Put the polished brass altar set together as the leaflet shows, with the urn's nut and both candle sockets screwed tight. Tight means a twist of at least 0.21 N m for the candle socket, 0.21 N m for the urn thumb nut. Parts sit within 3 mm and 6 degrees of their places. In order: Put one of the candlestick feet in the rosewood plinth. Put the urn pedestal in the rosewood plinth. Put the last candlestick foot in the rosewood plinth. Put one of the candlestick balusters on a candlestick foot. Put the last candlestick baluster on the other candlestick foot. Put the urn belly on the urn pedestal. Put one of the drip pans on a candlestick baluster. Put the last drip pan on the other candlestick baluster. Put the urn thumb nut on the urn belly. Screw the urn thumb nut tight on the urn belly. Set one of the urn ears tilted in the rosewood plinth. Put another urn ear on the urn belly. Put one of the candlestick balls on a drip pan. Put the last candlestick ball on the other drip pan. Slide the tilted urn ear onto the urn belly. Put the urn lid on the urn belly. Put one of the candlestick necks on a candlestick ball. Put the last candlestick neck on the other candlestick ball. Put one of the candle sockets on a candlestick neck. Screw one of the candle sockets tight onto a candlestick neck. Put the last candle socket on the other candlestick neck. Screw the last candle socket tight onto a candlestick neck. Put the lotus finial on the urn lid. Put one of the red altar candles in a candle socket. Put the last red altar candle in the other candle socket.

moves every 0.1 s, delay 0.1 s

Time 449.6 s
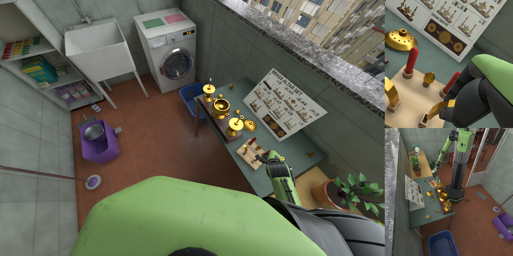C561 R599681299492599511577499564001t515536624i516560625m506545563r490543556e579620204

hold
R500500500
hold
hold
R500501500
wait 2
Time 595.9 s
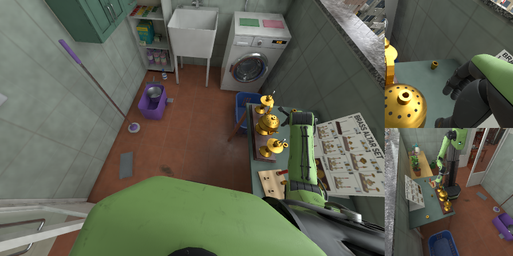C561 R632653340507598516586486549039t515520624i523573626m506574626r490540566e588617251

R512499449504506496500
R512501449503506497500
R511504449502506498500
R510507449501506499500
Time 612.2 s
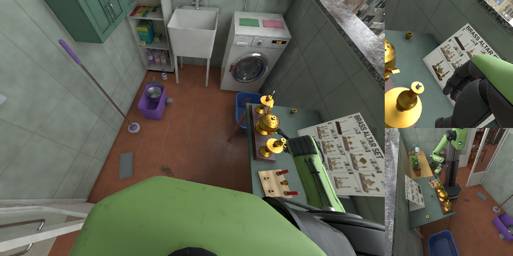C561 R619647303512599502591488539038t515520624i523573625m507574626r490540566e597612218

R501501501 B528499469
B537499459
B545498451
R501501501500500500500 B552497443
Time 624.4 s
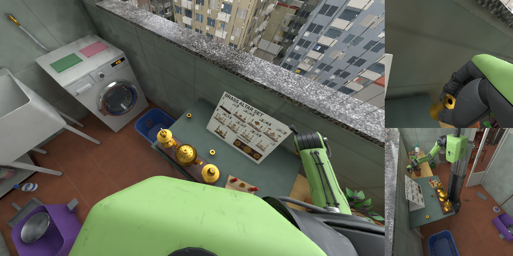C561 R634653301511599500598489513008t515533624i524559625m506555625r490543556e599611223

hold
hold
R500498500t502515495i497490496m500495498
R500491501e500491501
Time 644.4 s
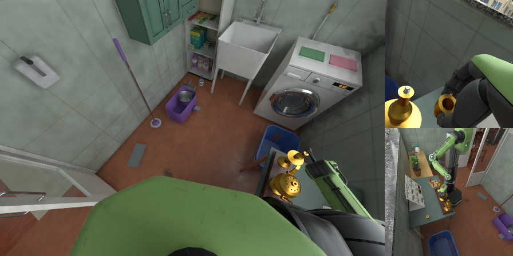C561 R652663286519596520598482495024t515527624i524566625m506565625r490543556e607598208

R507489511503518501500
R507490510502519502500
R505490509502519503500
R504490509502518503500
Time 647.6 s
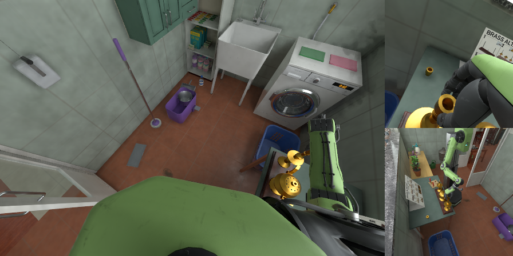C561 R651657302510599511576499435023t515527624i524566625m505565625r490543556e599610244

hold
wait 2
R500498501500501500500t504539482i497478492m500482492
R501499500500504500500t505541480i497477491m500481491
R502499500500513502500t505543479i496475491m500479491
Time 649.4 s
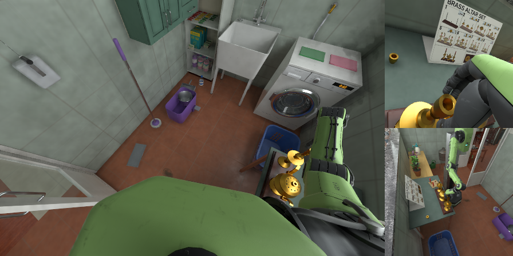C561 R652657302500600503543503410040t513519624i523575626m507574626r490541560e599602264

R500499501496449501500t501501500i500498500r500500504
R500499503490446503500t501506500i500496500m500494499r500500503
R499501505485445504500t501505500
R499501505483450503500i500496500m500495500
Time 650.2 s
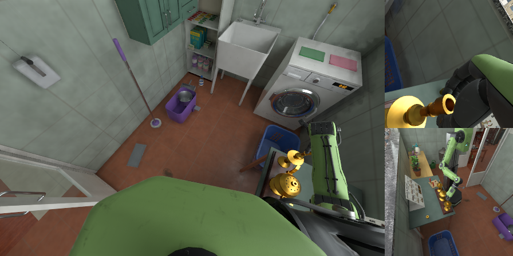C561 R651657302505597475599498514028t515526624i523569625m506569625r490540566e600610240

R500500501505514500500t502520494i499490497m499487496r500501498
R501500499509524500500t503530488i498484495m499482493r500500497
R501500498512532499500t505533486i498483494m499482492
R500499498513538498500t506536484i498482494m499481492r500500497
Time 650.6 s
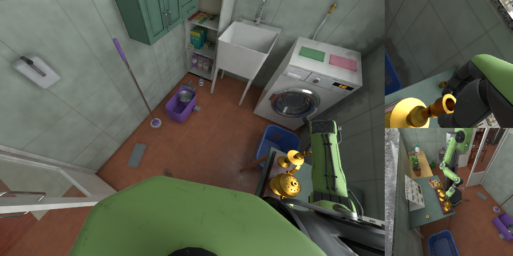C561 R651657302500599483599498490024t514528624i524568625m506567625r490540564e600610242

R500499498513539497500t506538482i498481493m499480491r500500497
R500499498511540497500t506539481i497480493m500479491
R499499498508540498500r500500497
R500500499505541499500
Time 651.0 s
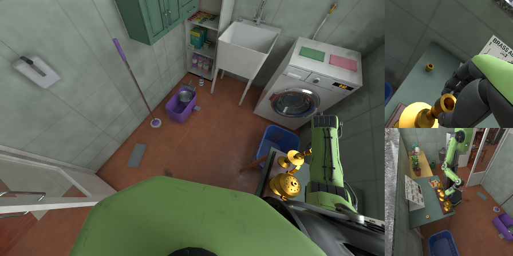C561 R651657302500600501578501438023t514529624i524567625m506566624r490540561e599609249

R500500500502541501500
R500500501500538502500t503524492i498489497m499489496
R500500501499532502500t500503500i500499500m500499500r500500501
R499500500499523501500t500499500i500502500m500501500
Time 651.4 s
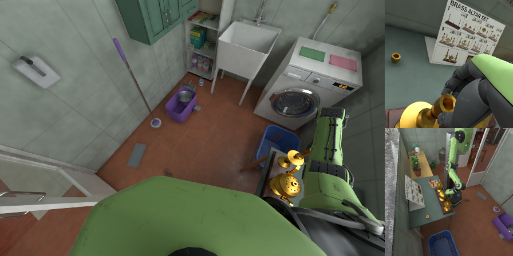C561 R652657302500600503533503406024t515528624i524567625m506566624r490540559e599603264

R499500500500513500500t500498500i500503500m500503500
R499500500500502499500t500497499i500504500m500504500
R500500500500492500500t500493499i500506500m500506500r500500502
R501500499501481500500r500500504
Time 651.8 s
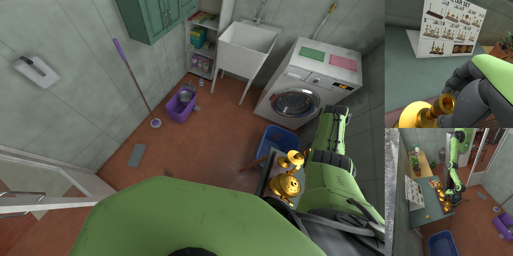C561 R651657302500600502519502402031t514525624i524571625m506570624r490540560e599598271

R501500499501468498500t501496500i500502500m500502500r500500504
R500500499501459497500i500499500r500500504
R499499500498452499500t501501501m500500501
R500499502493448502500t500502501i500498501m500499501r500500502
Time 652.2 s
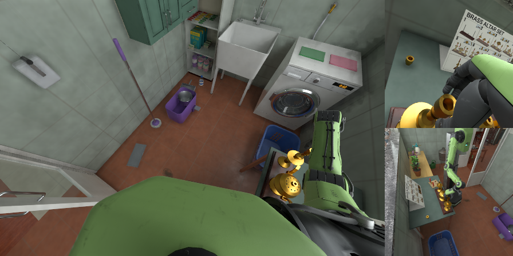C561 R651657302501600503563502422039t515519624i524574625m507573625r490540565e598606257

R500500504488446504500t500505500i500496500m500496500
R500501505484446504500t500505500i500495500m500495500
R499501504484453502500t500505500i500494500m500495500
R498501503486463501500t500504500i500495500m500495500
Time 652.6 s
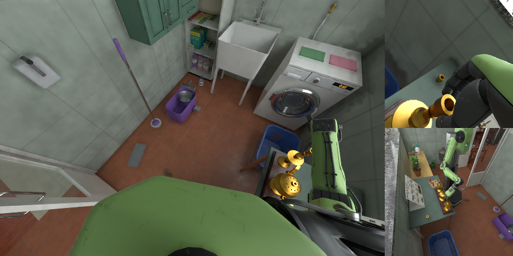C561 R652657302500599484599498488031t515524624i524570625m507570625r490540566e599610244

R498501502492479500500t500504500i500494500m500495500
R499501502498494500500t500503499i499496499m500498499
R499500501503508500500t501520494i498488497m499491496r500500498
R499500500507518501500t504535485i497481493m499483492r500500497
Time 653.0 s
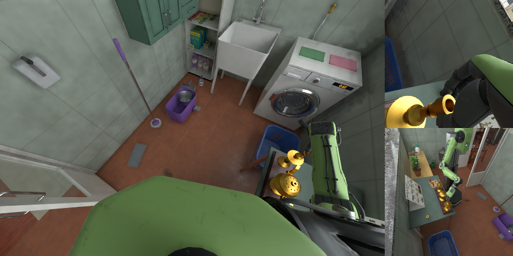C561 R652657302505597475599498513027t515526624i524568626m506567626r490540566e600610240

R500500498510528500500t506542480i497477491m499479490
R500499498513535499500r500500497
R500499497513539498500i496477491r500500497
R499499498512539497500
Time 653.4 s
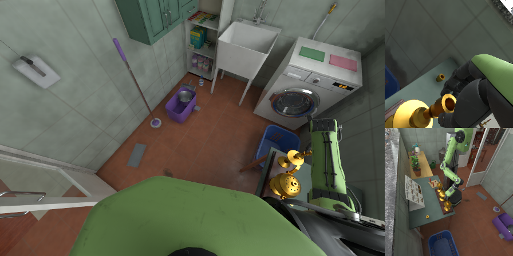C561 R652657302499600490596499471023t514529624i525566625m506566625r490540562e599610244

R499500498510540497500r500500497
R499500498507540498500
R499500499503541500500m500480492r500501497
R500500500501541502500t505536484i497480493m500483494
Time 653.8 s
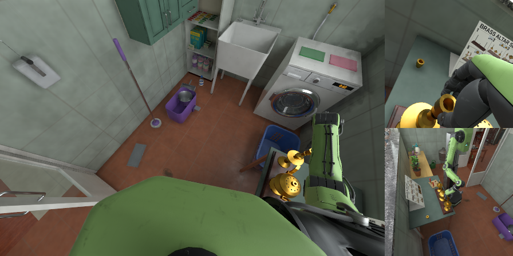C561 R652657302500600503564502423023t515528624i524566625m506566624r490540559e599608253

R500500501499536502500t501516496i499492498m500493498r500500499
R499500501499528501500t499500500i500501500m499500500r500499502
R499500500500519500500t500498500i499502500m499502500
R499500500500509499500t500498500i499503500m499503500
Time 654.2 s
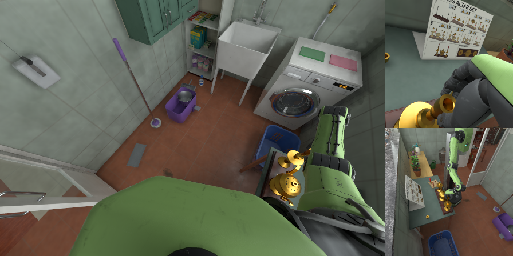C561 R651657302499600502522502402026t514526624i525568626m506567624r490540559e599600268

R499500500500498500500t500497500i500504500m500504500
R500499500501488500500t501493500i500506500m500506501r500500502
R501500499501475499500t501494500m501504501r500500504
R501500499501464498500t501497500i499502500r500500505
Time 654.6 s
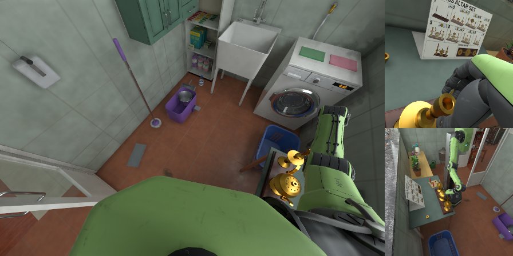C561 R651657302500600503529503404036t515521624i525573626m505572625r490540561e599600268

R500500499500457498500r500500504
R500499501496450500500t500501500i499499500
R500500503491446503500t500506500i500494500m500495500
R499501505486445504500r500500501
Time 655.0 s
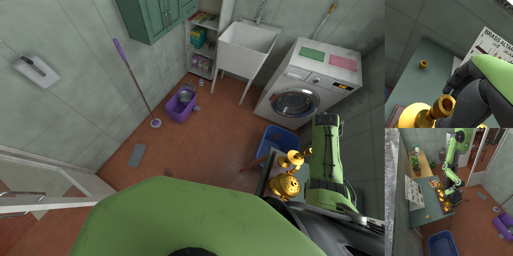C561 R652657302499600499582500442038t515520624i524574626m506573625r490540565e599609251

R499501505484449503500i500494500m500495500
R499501504485457501500t500504500i500494500m500495500
R498501503488468500500t500504500i500499500m501500500
R498500502493483500500t500502499i500497499m500499499
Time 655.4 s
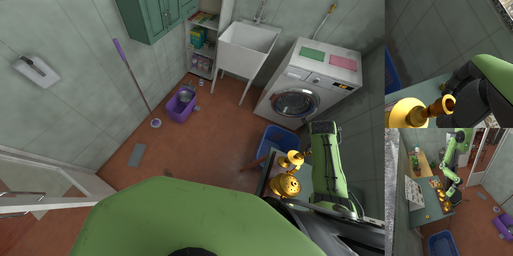C561 R652657302504597478600498507027t516525625i524568626m506567626r490540566e600610241

Rt501519494i498489496m500491496r500500498
Rt503533486i497480493m499482492r500500497
Rt504541480i497476491m499478490
Rt505540481m499480491r500500497
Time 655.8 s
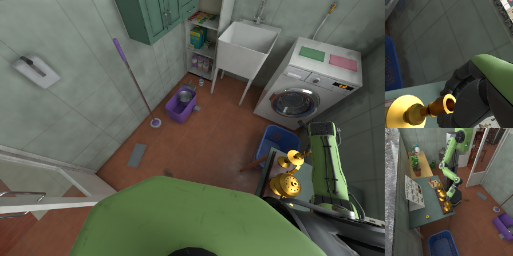C561 R651657302506596474599498516024t515528624i524567625m506567625r490540564e600610240

R499500500501502500500m499480491r500500497
R500500500502505500500
R500500499505513500500r500500497
R501499499508522500500
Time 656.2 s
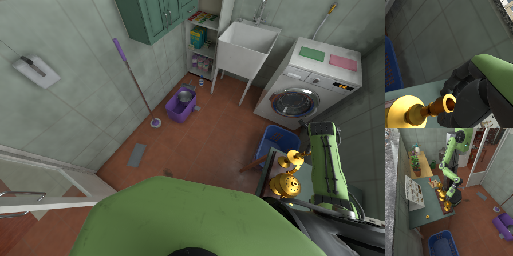C561 R651657302504597476599498511023t515529624i526566625m506566625r490540561e600610240

R501499498511531500500r500501497
R500499497512536498500
R500499497513538497500
R500500497512539496500i495477492r500501498
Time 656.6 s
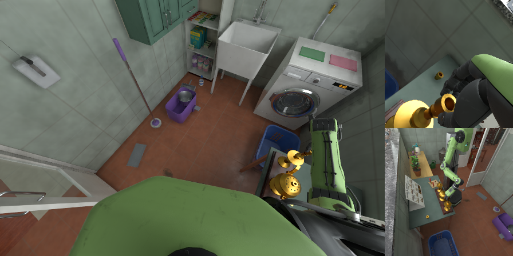C561 R651657302498600492594499466023t514528624i526566625m506566624r490541558e599610244

R499500497509540497500
R499500498505541499500
R500500499502541501500t506540480i496477491r500502499
R500500500500539502500t504528489i497485495m500488495r500501500
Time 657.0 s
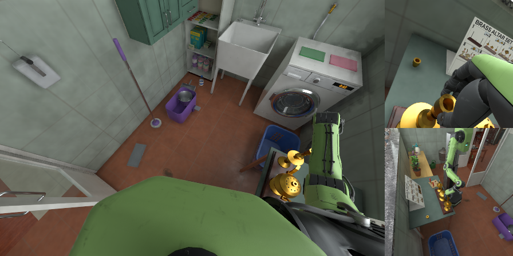C561 R652657301501600503559502420023t515528624i525566626m506565624r490542556e598608254

R500500500499533502500t501507498i499497499m500497499r500500501
R499500500499525501500t500499500i500502500m500501500r500499501
R499499500500515500500t500498500i500503500m500503501r500499500
R499499500500505499500t500498500i500504500m500504501
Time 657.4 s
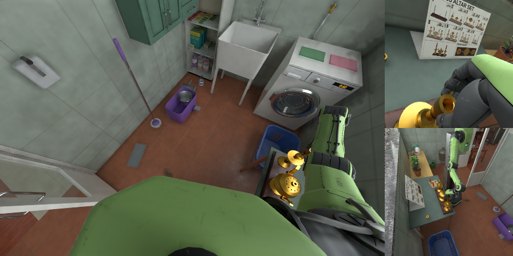C561 R651657301500600502519502402027t515525624i525567626m506566624r490542556e599599269

R500500500500494500500t500495500i500505500m500506501r500499501
R501500499501483500500t500494500i499505500m500506500r500499505
R502500499501470499500t500496500i499503500m500503500r500499507
R500500499501461497500t500499500
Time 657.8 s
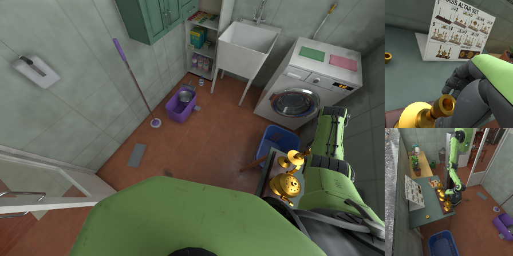C561 R652657301500600503533503406038t515520624i524573626m506573625r490541559e599601267

R499500500499454499500r500499505
R499500502494449501500t500501500i500498500m501501501r500500504
R500500503489446503500t500505500i500494500m501496501r500500503
R500501505484446504500
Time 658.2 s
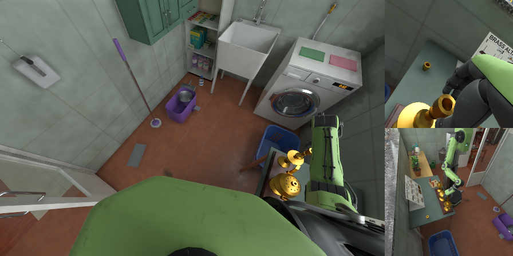C561 R652657302499600498586500448038t515520624i524573626m506573625r490540565e599609250

R499501505483451503500i500494500m500495500
R498501504485460501500t500504501i500494500m500494500
R498501502491475500500t500503500i500499499m500494499
R499500502497491500500t500504500m500499500
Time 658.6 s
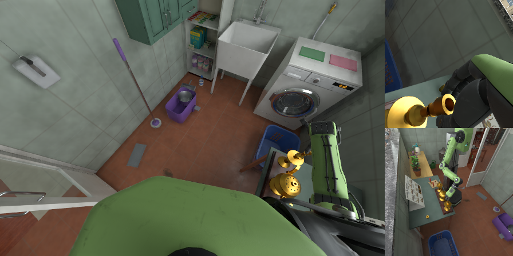C561 R652657302505597476599498511028t515525625i524568626m507567626r490540566e600610241

R499500501502506500500t501510497i499492498m499495498r500500499
R499500500506517500500t502525492i498483496m499488495r500500497
R500500499510526500500t503531488i497480495m499484493
R500499498512534499500t505534486i497479493m499483492r500500497
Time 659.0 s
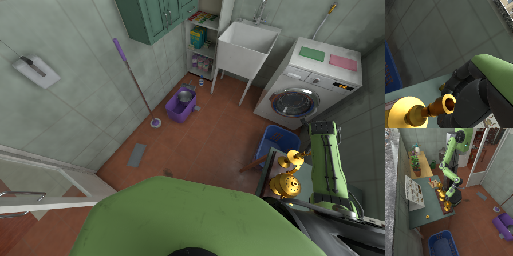C561 R652657302502598480600498499024t514527624i525567626m506566625r490541564e600610241

R500499497513538498500t506537483i496478492m499481491r500500497
R499499497513539497500t508541480i496476490m500480490
R499499498511540497500i496476491m500481491r500500497
R499499498508541498500r500500497
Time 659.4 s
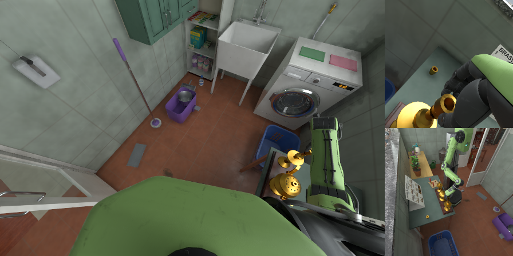C561 R652657302499600498585500448023t514528624i524566626m506565624r490541561e599610247

R500500499504541500500
R500500500501541502500t507540481i495478491m500482492r500501498
R500499500499537502500t503521494i497490497m500491497r500500499
R500499500499530501500t501500500i500501500m500500501r500500501
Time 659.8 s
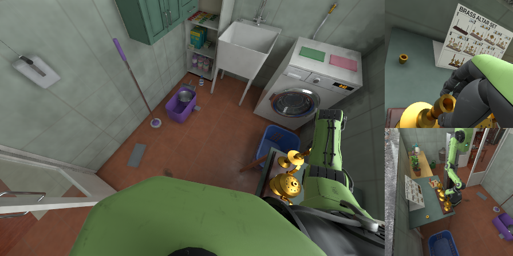C561 R652657301500600503542503409023t514527624i525565626m506565624r490541558e599605260

R500499500499521500500t500499500i501502500m499502500
R499500500500511500500t501498500i501503500m500503500
R500500500500500500500t501498500i500504500m500504500
R500500500500490500500t501493499i499507499m500508500r500500502
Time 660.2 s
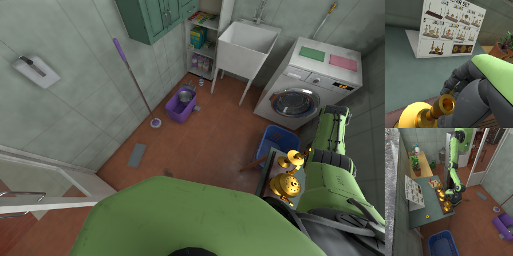C561 R651657302500600502517502401028t513524625i526568626m505567624r490541559e599598271

R501500499501478499500t501494500i499505500m500505501r500499504
R500500499501466498500t501497500i499503500r500499505
R500500499500458498500i499500500m501500500r500500504
R499500501497452500500m501500500r500500503
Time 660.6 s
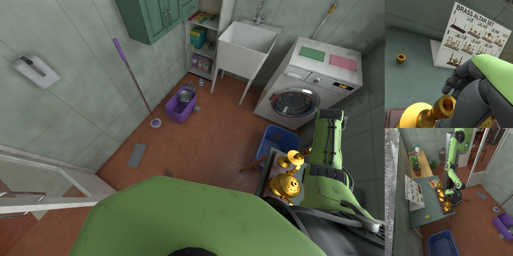C561 R652657301500600503552503415039t514519624i525574626m506573625r490540564e598605261

R500500503492447502500t501506500i499495500m501496500
R500500504487445504500m500495500
R500501505483447504500t500505500i500495500m500495500
R499501504484455502500t500504500i500495500m500495500
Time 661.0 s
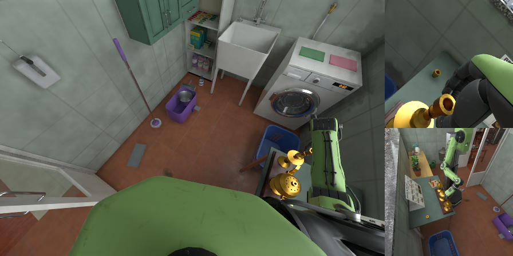C561 R652657302499599489597498474030t515524624i524569626m506569625r490540566e599610245

R498501503488466500500t500504500i500495500m500495500
R498500502494482500500t499500500i500499500m500499500
R499500501499497500500t501516495i499492497m500493497r500500499
R499500501504510501500t503532488i498483494m499486493r500500497
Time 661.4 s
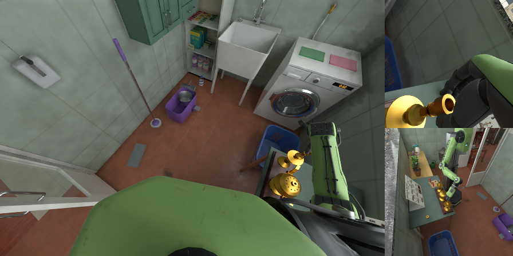C561 R652657302506597475599498514027t515525625i524568626m506567626r490540566e600610240

R500500500507520501500t505542480i497477492m499480490
R500499499511529500500r500500497
R500499498513536498500t507541480i496477492m499479491r500500497
R500499498513539497500
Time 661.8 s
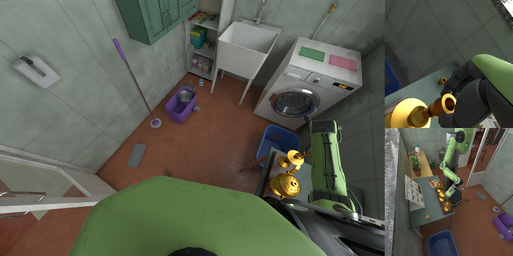C561 R652657302499599486598498482023t513528624i525566625m507566625r490540562e599610243

R499499498512540497500t508541480r500500497
R499500498509540497500
R500500499506541498500t509541480m500480491r500501497
R500500499503541500500t508538482i496479492m500482492
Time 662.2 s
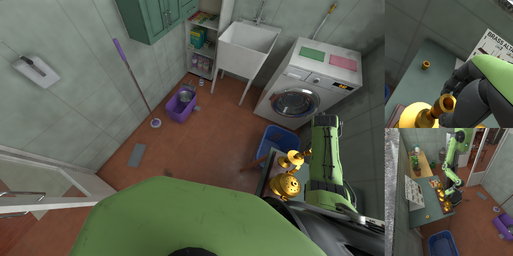C561 R652657302500600502573501431022t513528624i525566625m505565624r490540559e599609250

R501500501500540502500t506528490i497485495m500488495
R501500501499534502500t501510498i499495499m499496499r500499501
R500500501499527501500t499500500i500501500m500501500
R500500500500517500500t500498500i500502500m500502500
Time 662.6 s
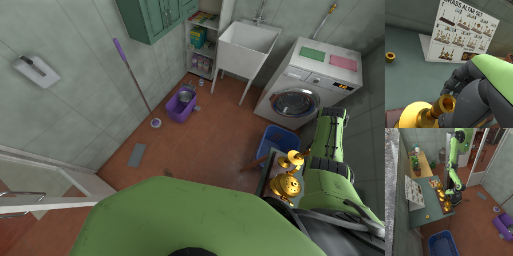C561 R652657301500600503528503404024t513527624i525566626m505565624r490540558e599602266

Rt500498499i500504500m500504500
R500500500500496500500t501497499i500504500m500504500
R500499500501486500500t502493500i499506500m500507501r500500504
R501500499501473499500t502495501i499504500m501504501r500500505
